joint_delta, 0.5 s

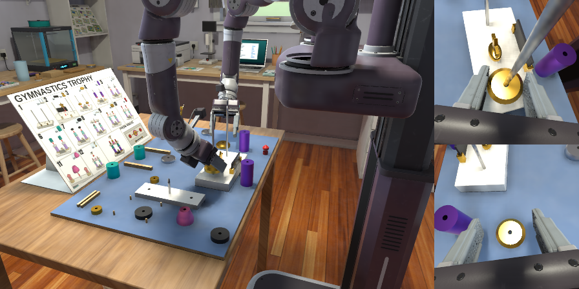R joints 26 70 24 81 50 48 6, 363 -194 63, -12 70 -71, 99 17 0, 72. L joints 2 57 45 79 67 44 -2, 309 52 68, -27 -65 -71, -92 38 0, 50. Torso joints 807. Base. Camera 41 790 471, 30 -86 -40, -94 -33 0

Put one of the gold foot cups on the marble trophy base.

L500531498473505497496490 B500500500
